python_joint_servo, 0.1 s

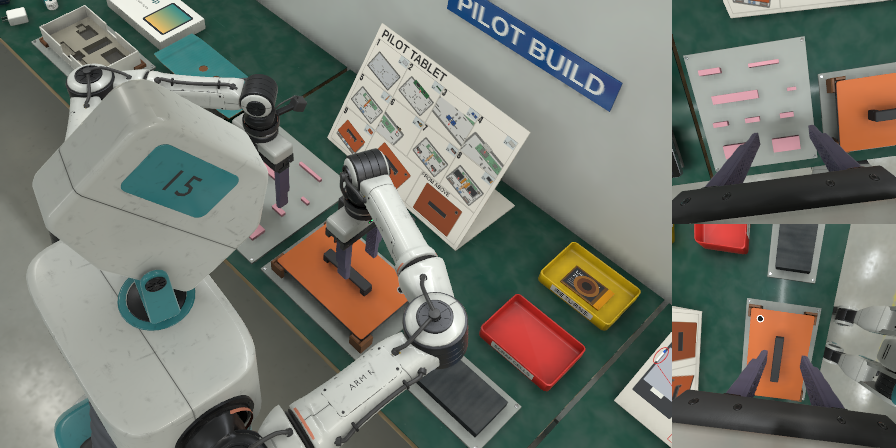R joints 100 4 -94 79 -80 88 -22, 458 40 142, 0 1 -100, -99 -11 0, 60. L joints 83 64 -82 107 88 -92 49, 437 322 93, 0 0 -100, 12 -99 0, 90. Torso joints 356. Base. Camera -70 -549 1313, 37 47 -80, 80 -60 3
right.servo_j([1.737, 0.076, -1.641, 1.377, -1.396, 1.540, -0.384])
right.gripper.move(0.060)
left.servo_j([1.456, 1.116, -1.438, 1.866, 1.533, -1.611, 0.864])
left.gripper.move(0.090)
torso.move(0.356)
base.move(0.000, 0.000, 0.000)

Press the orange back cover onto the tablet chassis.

right.servo_j([1.742, 0.160, -1.640, 1.465, -1.393, 1.547, -0.378])
left.servo_j([1.456, 1.116, -1.438, 1.866, 1.532, -1.611, 0.864])
